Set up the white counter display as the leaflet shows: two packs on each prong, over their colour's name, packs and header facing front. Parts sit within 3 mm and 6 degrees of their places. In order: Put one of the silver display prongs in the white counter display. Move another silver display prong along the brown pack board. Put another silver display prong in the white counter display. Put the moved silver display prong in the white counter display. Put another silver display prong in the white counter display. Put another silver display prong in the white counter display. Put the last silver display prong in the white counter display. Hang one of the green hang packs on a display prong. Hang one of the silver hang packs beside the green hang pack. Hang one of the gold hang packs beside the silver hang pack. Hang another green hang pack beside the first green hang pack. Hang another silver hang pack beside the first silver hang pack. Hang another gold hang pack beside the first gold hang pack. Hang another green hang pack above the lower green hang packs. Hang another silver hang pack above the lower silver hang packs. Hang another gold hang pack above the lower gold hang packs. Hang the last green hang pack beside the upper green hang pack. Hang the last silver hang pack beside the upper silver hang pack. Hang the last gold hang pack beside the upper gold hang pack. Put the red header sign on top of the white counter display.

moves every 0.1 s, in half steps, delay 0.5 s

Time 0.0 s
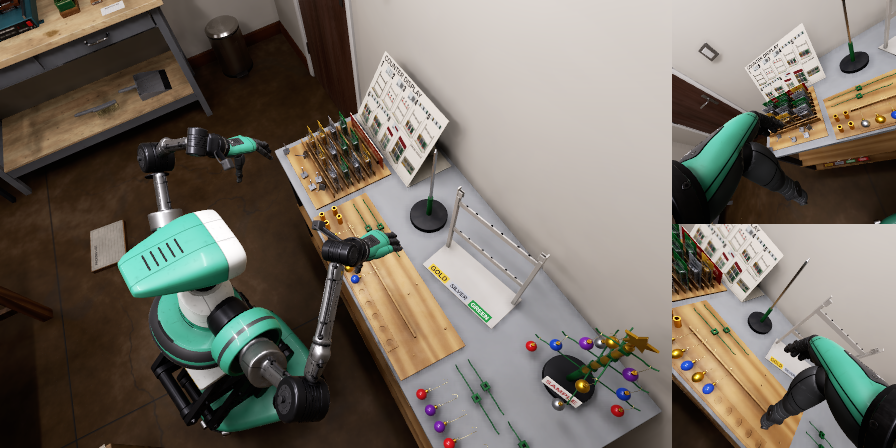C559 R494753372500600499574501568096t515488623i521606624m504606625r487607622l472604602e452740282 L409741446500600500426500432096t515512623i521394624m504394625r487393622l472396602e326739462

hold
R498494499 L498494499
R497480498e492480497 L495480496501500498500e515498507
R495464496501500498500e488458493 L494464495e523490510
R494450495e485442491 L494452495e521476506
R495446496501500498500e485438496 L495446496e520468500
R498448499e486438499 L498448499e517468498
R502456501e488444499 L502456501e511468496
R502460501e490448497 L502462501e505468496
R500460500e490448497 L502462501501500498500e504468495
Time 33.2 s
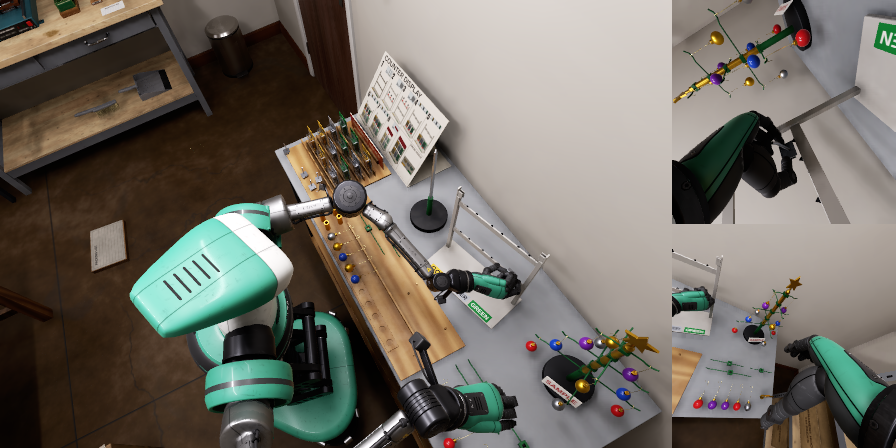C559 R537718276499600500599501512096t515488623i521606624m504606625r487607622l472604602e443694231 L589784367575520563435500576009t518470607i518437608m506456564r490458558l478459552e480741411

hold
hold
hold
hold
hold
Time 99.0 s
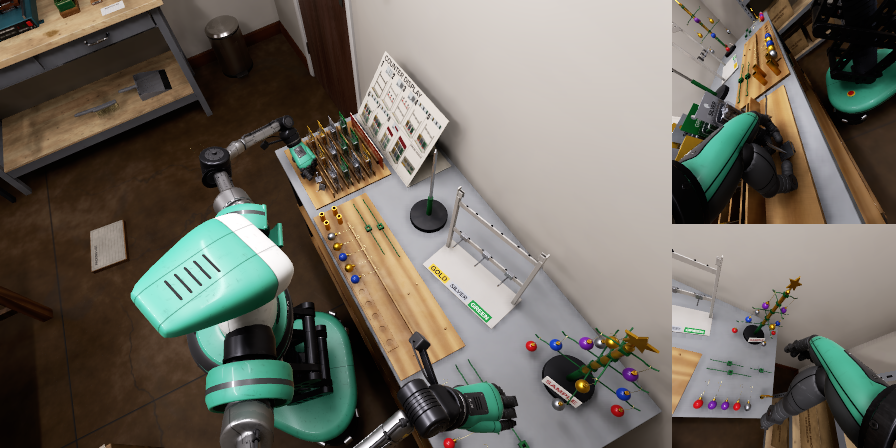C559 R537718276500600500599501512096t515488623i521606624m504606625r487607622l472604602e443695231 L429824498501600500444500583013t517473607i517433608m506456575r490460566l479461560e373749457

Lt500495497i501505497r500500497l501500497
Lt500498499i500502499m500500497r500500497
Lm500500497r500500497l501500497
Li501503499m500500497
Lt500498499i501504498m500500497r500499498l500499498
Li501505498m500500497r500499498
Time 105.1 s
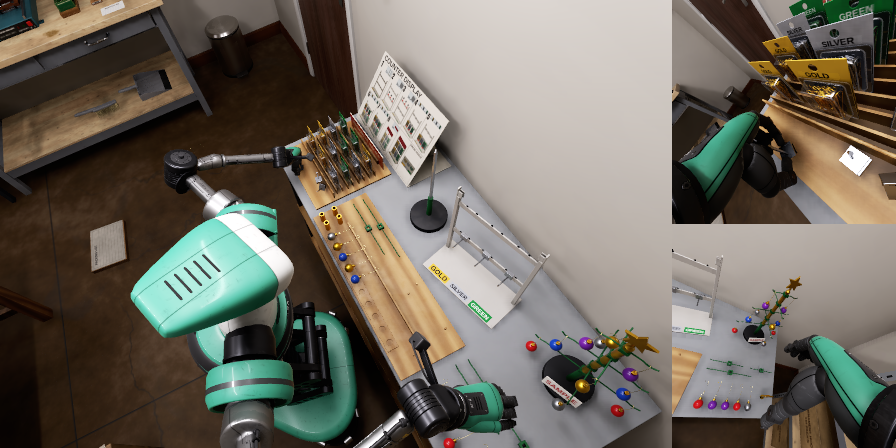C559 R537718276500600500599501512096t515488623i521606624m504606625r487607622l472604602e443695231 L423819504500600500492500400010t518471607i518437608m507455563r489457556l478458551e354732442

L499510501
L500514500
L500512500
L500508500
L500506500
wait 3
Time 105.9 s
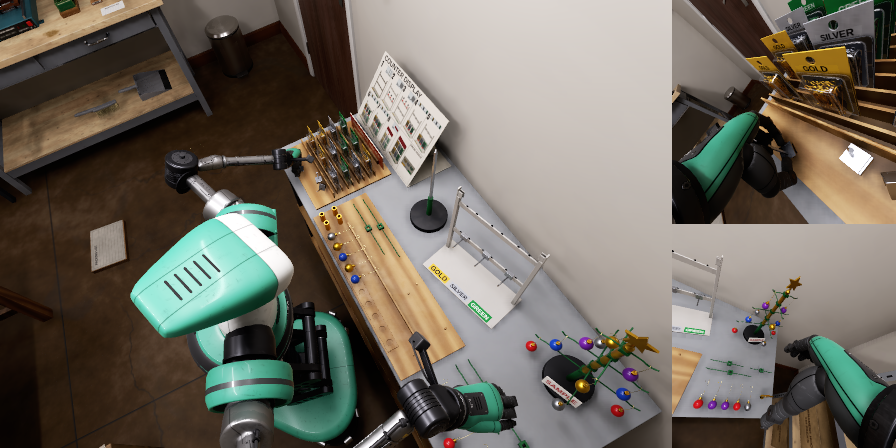C559 R537718276500600500599501512096t515488623i521606624m504606625r487607622l472604602e443695231 L423822504500600501492501400010t518471607i518437608m507455563r489457556l478458551e355733443

Lt500496498i501505498
Lt501500500i500501500
Lt500501500i500499500
Lt500502500i500498500
Lt500503501i500497500
L500502500t499504501i499497500
Lt499505500i499495500m500501504r500500502l501502502
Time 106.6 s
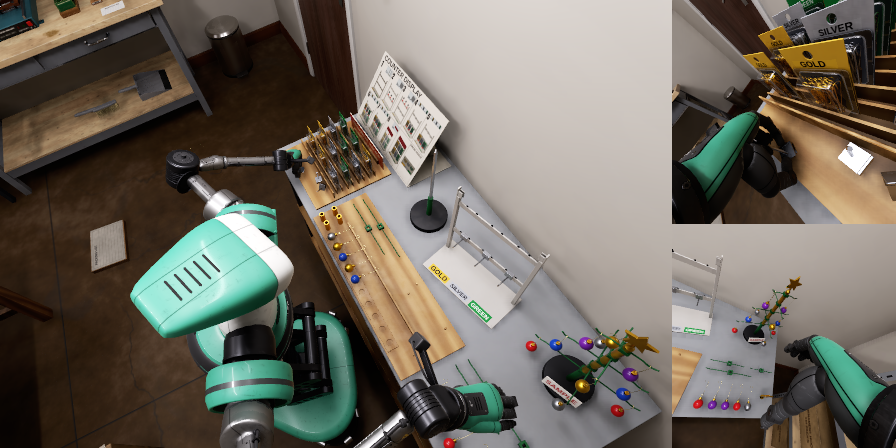C559 R537718276500600500599501512096t515488623i521606624m504606625r487607622l472604602e443695231 L423823504500600501492501400010t518471607i518437608m507455563r489457556l478458551e355733443

Lt499502499m500502507r500502506l500501503
Li500498499m500502507r500501505l501502505
Lm500500506r500500502
L500496500m500499504r500500502l500500503
L500488500l500500502
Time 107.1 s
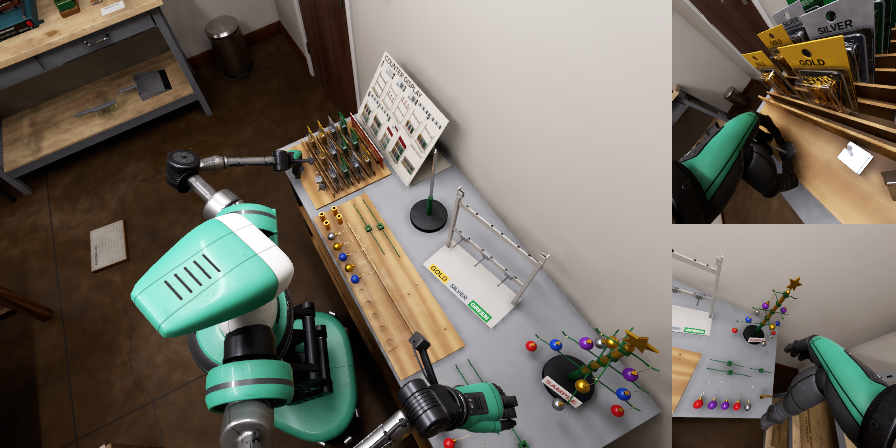C559 R537718276499600500599501512096t515488623i521606624m504606625r487607622l472604602e443695231 L423824504500600501492501400017t518476607i517432608m507455564r489458557l478459552e355733443

L499480499r500500502
L499472499m500500501r500500502l501500501
L500470500r500500502l501500501e490494490
L500472500
L500480500l500501501
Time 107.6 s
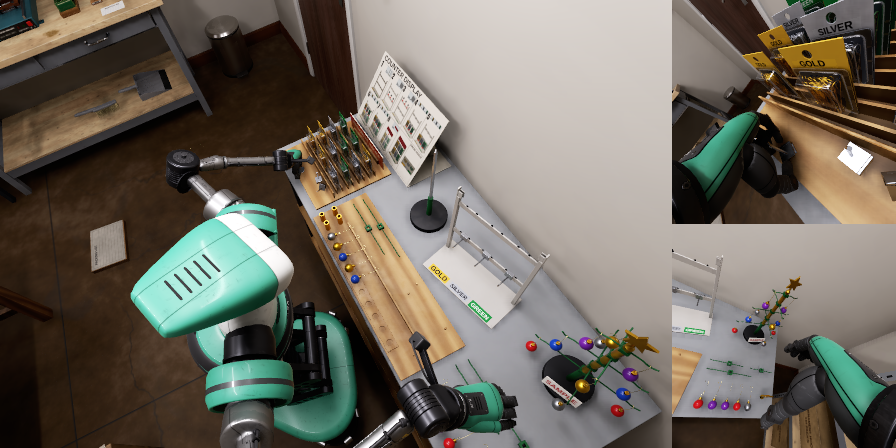C559 R537718276500600500599501512096t515488623i521606624m504606625r487607622l472604602e443695231 L423822504500600501492501400018t517476607i517430607m507456573r490459563l478460558e355733443

Lr500501501
hold
L500500500
hold
hold
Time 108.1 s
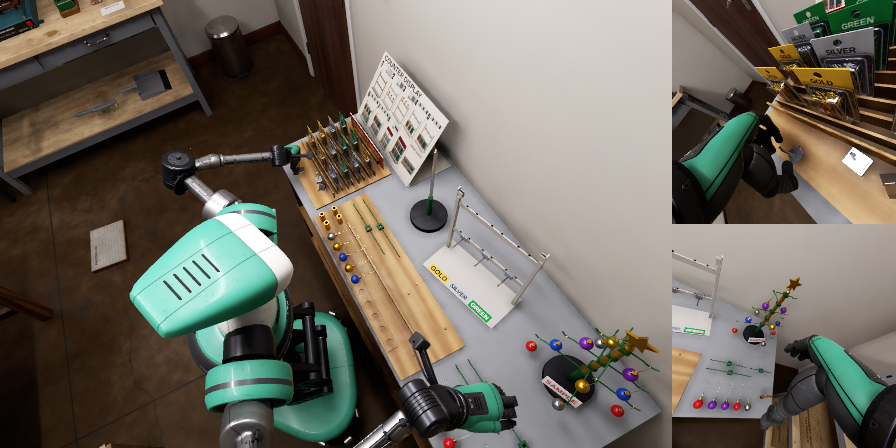C559 R537718276500600500599501512096t515488623i521606624m504606625r487607622l472604602e443694231 L423815504500600501492501400018t517476607i517430607m507456574r490459565l478461559e353731440

L500496500500504500500
L500492500500508500500
L499490501500514500500
L497486503499520499500
L497484503499528499500
L497484503499534499500
L497486506499536499500
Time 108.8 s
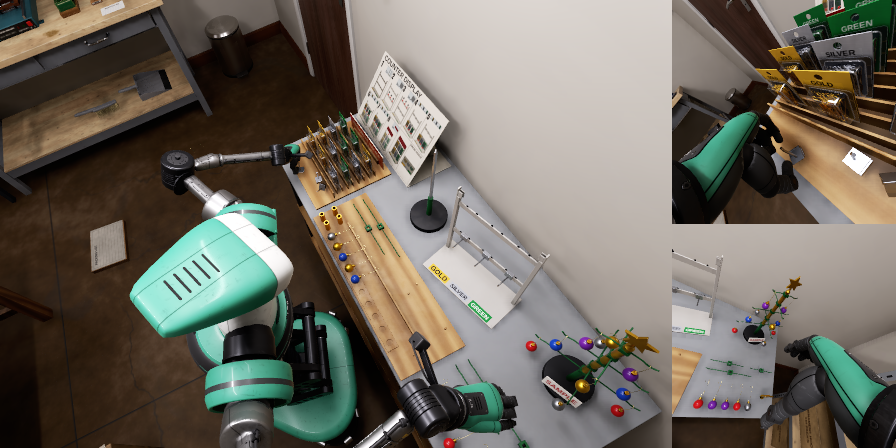C559 R537718276500600500599501512096t515488623i521606624m504606625r487607622l472604602e443694231 L423815504500600501489501401018t517476607i517430607m507456574r490460566l478461559e352730440

L497488506499536499500
L497490506499536499500e510468499
L497492506499536499500
L497492506500536497500
L500494506501536499500
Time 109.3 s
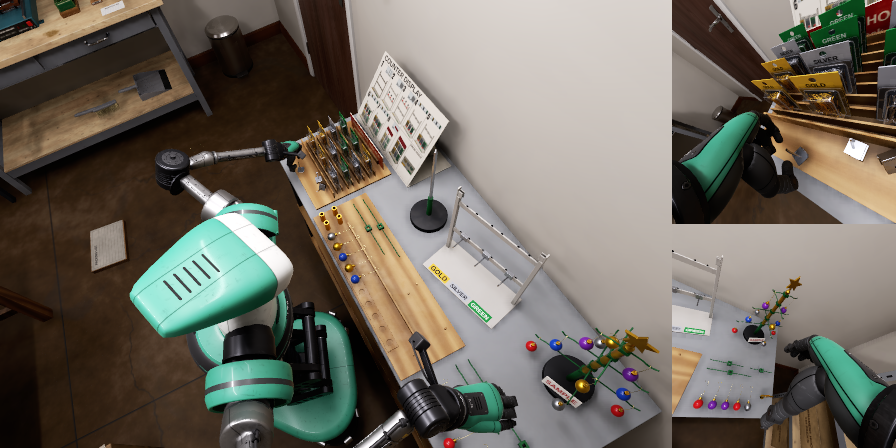C559 R537718276500600500599501512096t515488623i521606624m504606625r487607622l472604602e443694231 L422811505500600500466500406018t517476607i517430607m507456574r490460566l478461559e352723437

L500496506500536500500
L500498503499534499500
L501498501499534499500
L503500500499532499500
L504500502499532499500
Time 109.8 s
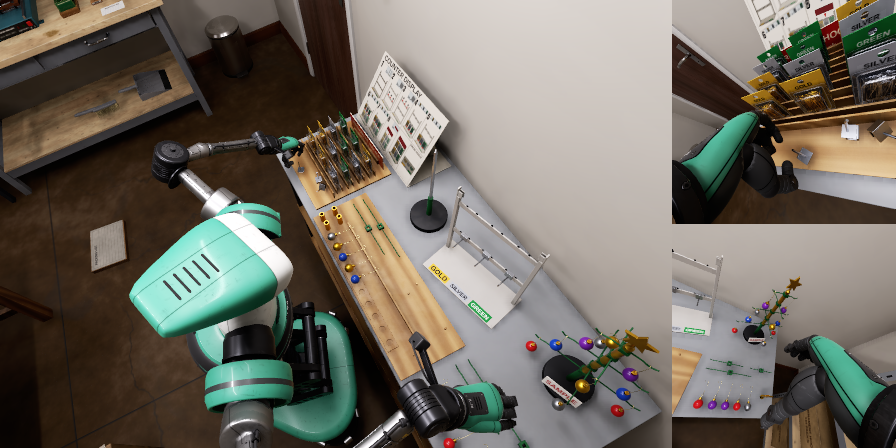C559 R537718276500600500599501512096t515488623i521606624m504606625r487607622l472604602e443694231 L421809506501600499437499422018t517476607i517430607m507456574r490460566l478461559e354717437

L504502502499534499500
L506504500500536500500
L506506500500538500500
L506510500499538499500
L507512499499536499500
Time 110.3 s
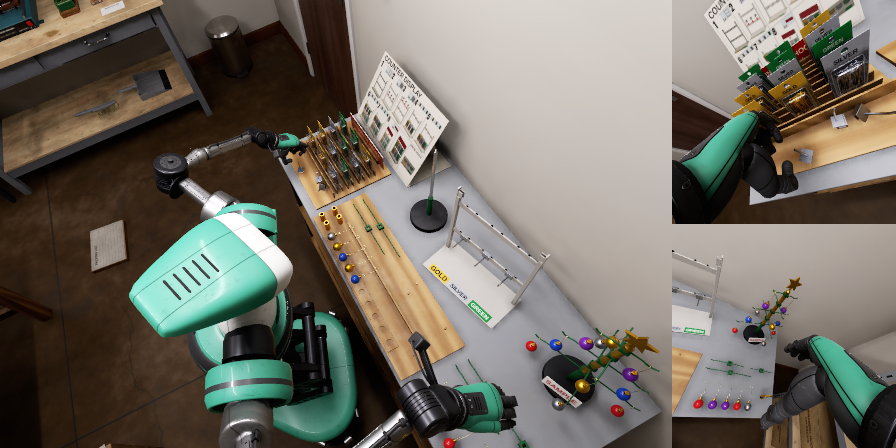C559 R537718276499600500599501512096t515488623i521606624m504606625r487607622l472604602e443694231 L422809507501600497416499446018t517476607i517430607m507456574r490460566l478461559e349733437

L507516499499534499500
L504520499500530500500
L501522499500524500500
L501520499500520500500
L501516499500514500500
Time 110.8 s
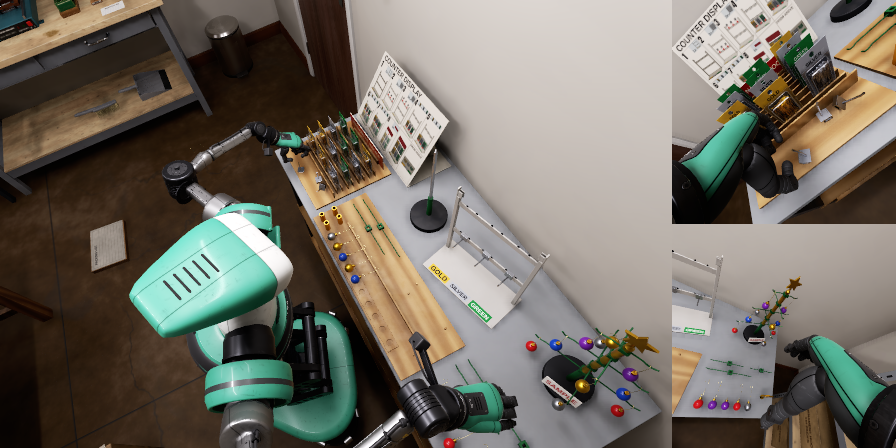C559 R537718276500600500599501512096t515488623i521606624m504606625r487607622l472604602e443694231 L423811507501600496403500477018t517476607i517430607m507456574r490460566l478461559e352743441

L501512499500508500500
L500506500
hold
hold
hold
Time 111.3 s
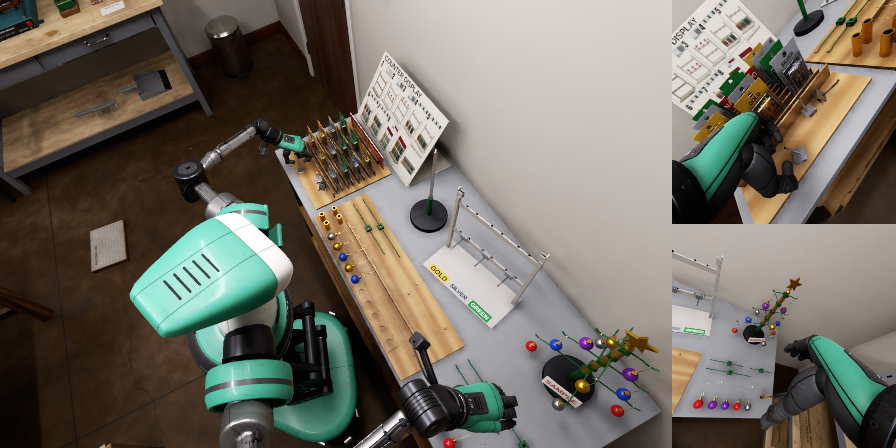C559 R537718276500600500599501512096t515488623i521606624m504606625r487607622l472604602e443694231 L425816507500600495400500502018t517476607i517430607m507456574r490460566l478461559e356748445

L500500500
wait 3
L499510499
L499520499
L500524497
L500522497
L499518499
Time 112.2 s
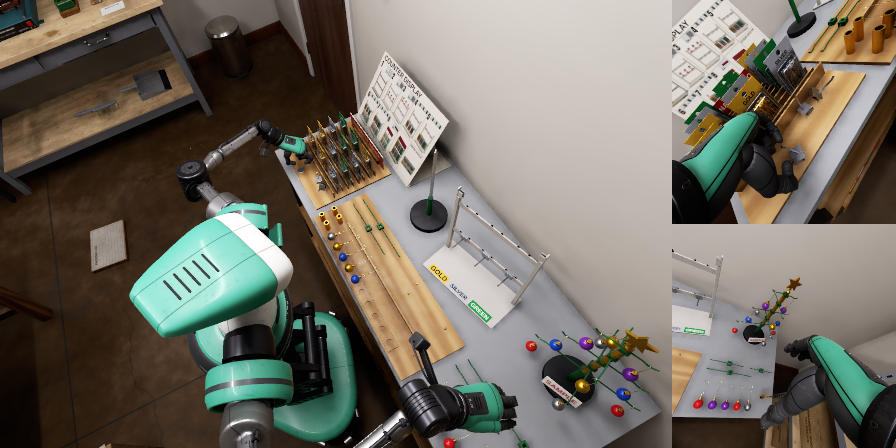C559 R537718276500600500599501512096t515488623i521606624m504606625r487607622l472604602e443694231 L425817507500600495400500504018t517476607i517430607m507456574r490460566l478461559e357748445

L499512499
L500506500
hold
hold
hold
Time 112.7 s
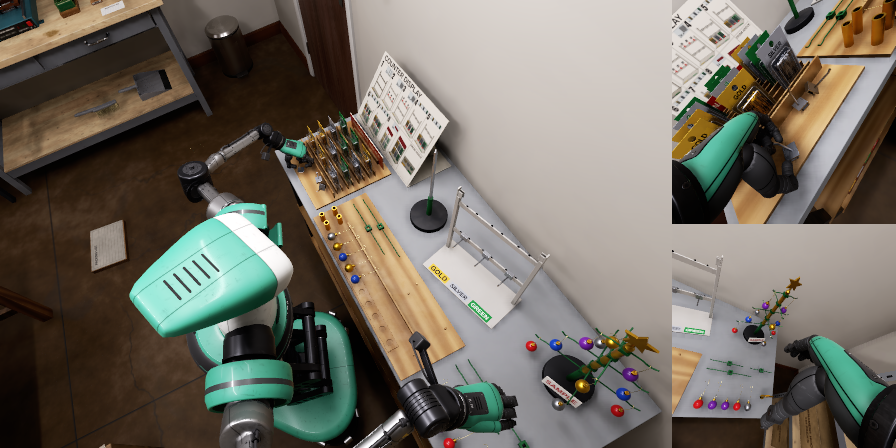C559 R537718276500600500599501512096t515488623i521606624m504606625r487607622l472604602e443694231 L424823506500600495400500504018t517476607i517430607m507456574r490460566l478461559e357750445

hold
Lt500495500i500505500
hold
Li500505500
Lt500498500i500505500
hold
Lt500501499i500501499
Lt501497498i501504498m500500497r500500498l501499498
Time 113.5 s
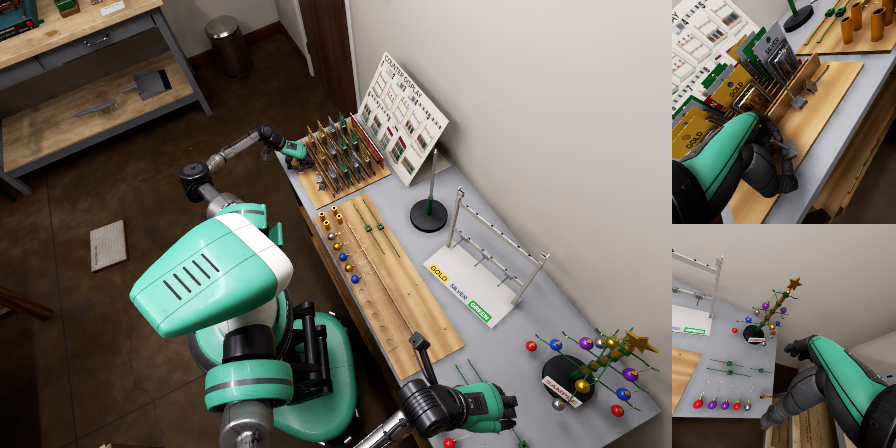C559 R537718276500600500599501512096t515488623i521606624m504606625r487607622l472604602e443694231 L424824506500600495400500504014t517474607i517433607m507456574r490460566l478461559e357751446

Lt501493497i501506497r500500497
Lt501495498i501504498m500500497l501499497
Lt500493497i501508497m500500497r500500497
Lt500493497m500500497r500500497l500500498
Lt500492497i502510496m500500497l500500498
Lm500500497r500499497l500500498
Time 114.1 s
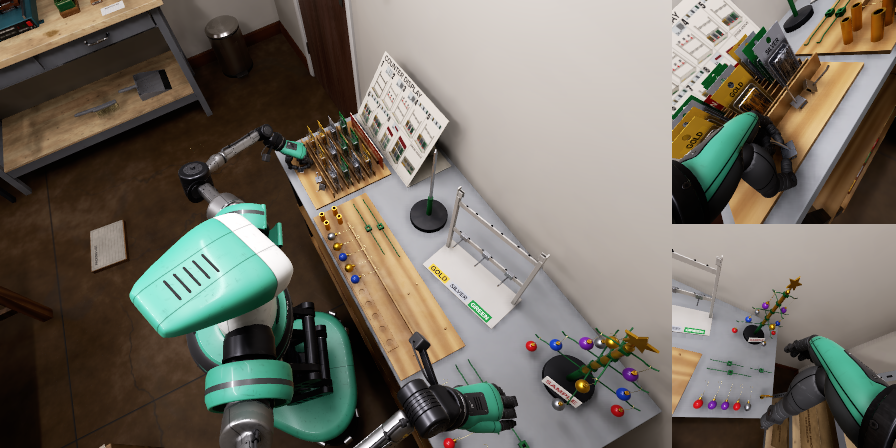C559 R537718276500600500599501512096t515488623i521606624m504606625r487607622l472604602e443694231 L424824506500600495400500504010t518472606i518437607m507456572r490460565l479461558e357751446

L500502500
Lt500491496i501510495m500500497r500499497l500499498
L500500500
L500496500
L500488500m500499498r500499498l500499498
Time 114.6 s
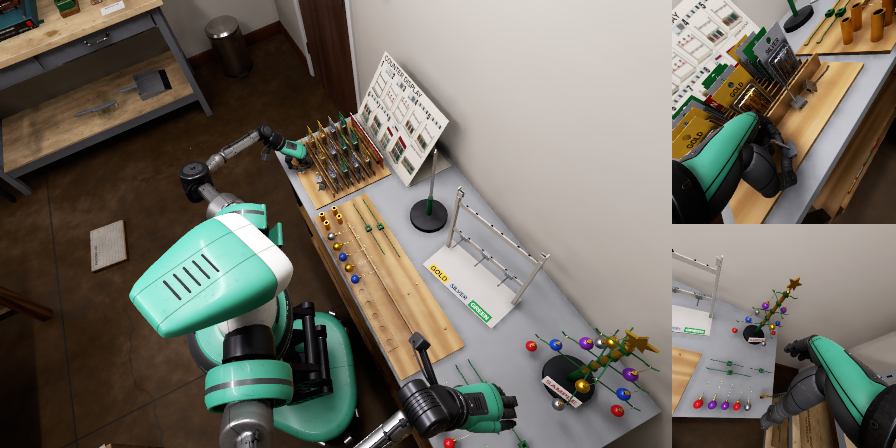C559 R537718276500600500599501512096t515488623i521606624m504606625r487607622l472604602e443694231 L424823506500600495400500504010t518471607i518437608m507456567r490460560l479460554e357751446

L500478500
L503466497501502499500
L507456493503502497500
L520448484506504497500
L538440467510504496500
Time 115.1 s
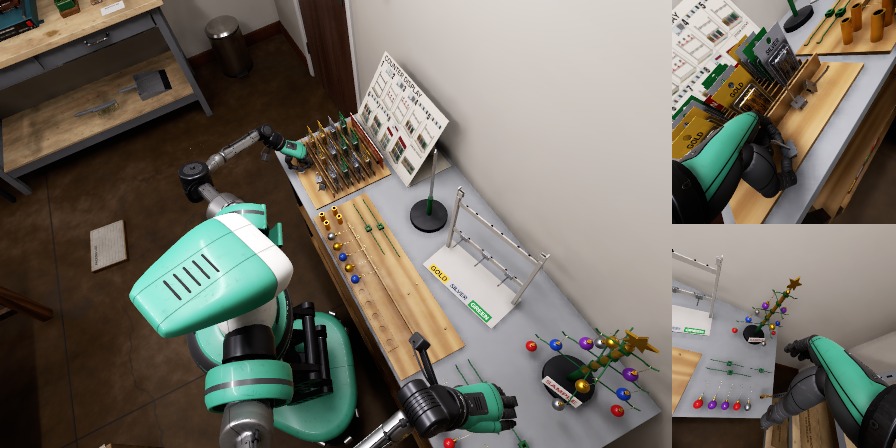C559 R537718276499600500599501512096t515488623i521606624m504606625r487607622l472604602e443694231 L424823506500600495400500504010t518471607i518437608m507456564r490458557l478459552e357750445

L554438455511506495500
L564440445511506495500
L571446441512506492500
L574450439512508492500
L577454439514508492500
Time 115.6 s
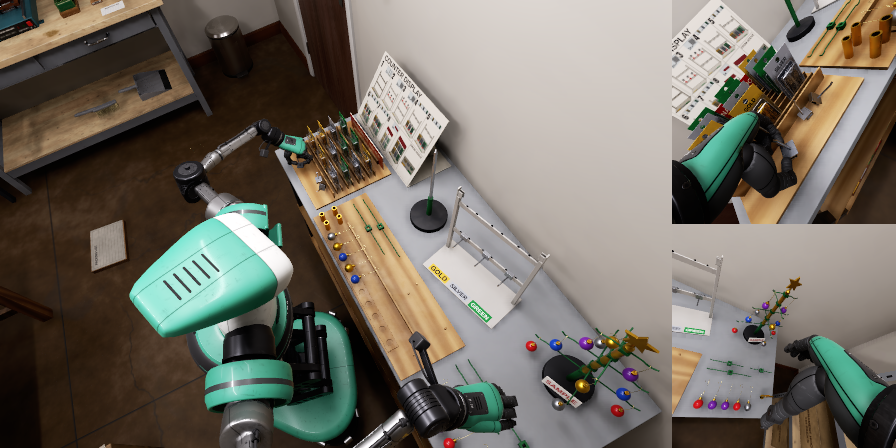C559 R537718276500600500599501512096t515488623i521606624m504606625r487607622l472604602e443694231 L428812504502600499400502506010t518471607i518437608m507455563r490458556l478458551e354746442

L577458439514508492500
L577460439516508491500
L580462439517508492500
L581464438519510491500
L581466438519510491500
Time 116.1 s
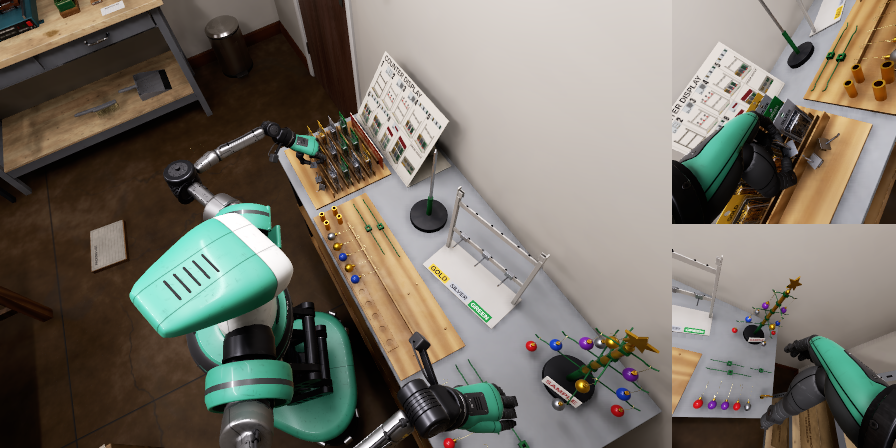C559 R537718276500600500599501512096t515488623i521606624m504606625r487607622l472604602e443694231 L446797489508599511401507513010t518471607i518437608m507455563r490458556l478458551e352740441

L581468438519510491500e537490534
L581470438519510488500e543498537
L581470438519510488500e552504541
L580470436520510489500e562510546
L579472435520510489500
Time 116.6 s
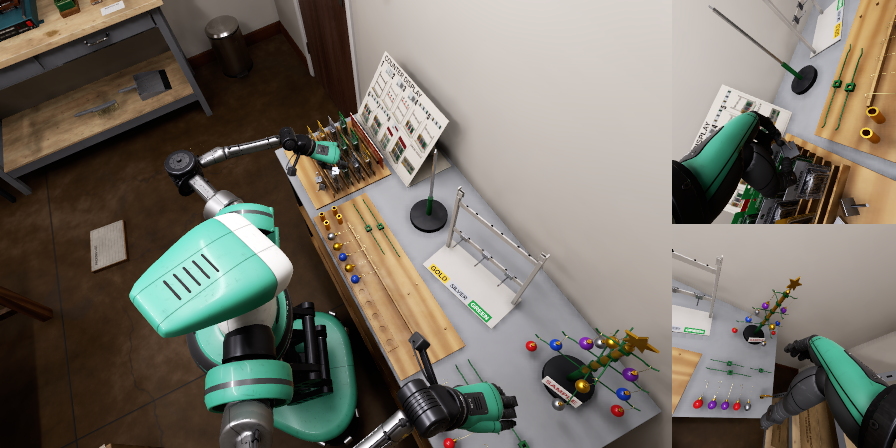C559 R537718276500600500599501512096t515488623i521606624m504606625r487607622l472604602e443694231 L469786472517595526403511522010t518471607i518437608m507455563r490458556l478458551e358733446

L579472435520510489500
L579474432520510489500
L577474430522512488500
L574476430523512489500
L573476429523510489500
